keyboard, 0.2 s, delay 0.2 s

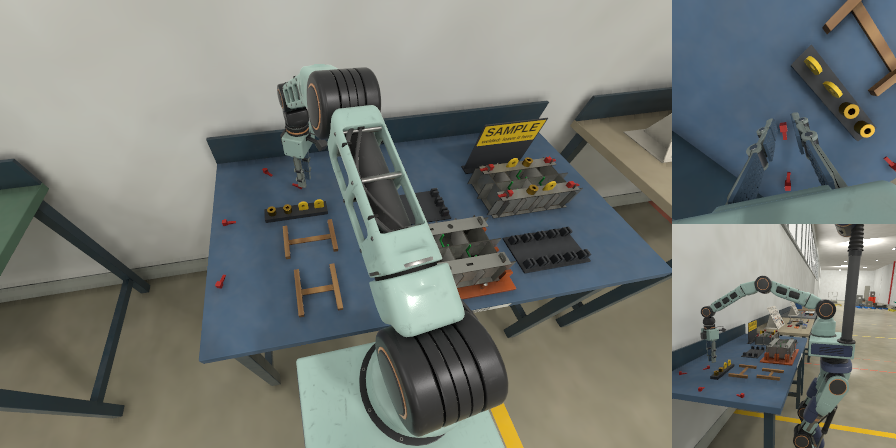R -104 668 677, 1 100 -1, -31 -1 -95, 27. Base. Camera 729, 0 81 59, 100 0 0

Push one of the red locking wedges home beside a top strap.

> a1 w1
